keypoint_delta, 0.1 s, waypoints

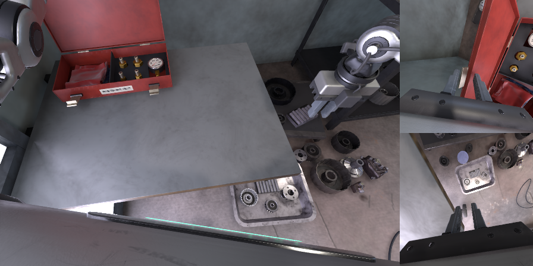R 313 414 302, 0 100 0, 100 0 -2, 24. L -305 272 645, -7 86 51, 16 52 -84, 34. Base. Head 8 60. Camera 495, 0 87 50, 100 0 0

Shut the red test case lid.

R499501501502500499502499500 L501494481498502498498502498 B500500500 E497500
